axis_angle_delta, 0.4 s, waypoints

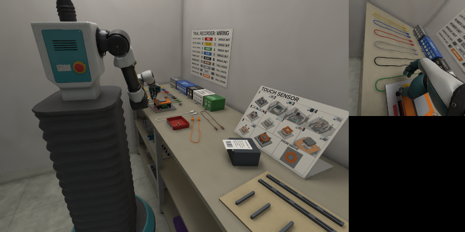R 518 -338 79, 7 -3 -100, 91 -41 8, 37, tips 16 18 125, 24 70 126, 7 70 125, -10 40 66, -22 39 60. Base. Camera -892 -301 534, 90 -13 -41, -15 -99 -1

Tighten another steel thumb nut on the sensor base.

position: -0.9 -3.0 -0.1; rotation: -0.94 -0.34 0.00 0.3; gripper: 2.9; thumb: -0.1 0.8 -0.1; middle: 0.0 0.0 0.0; ring: 0.0 0.0 0.0; little: 0.0 0.0 0.0
base: 0.0 0.0 0.0
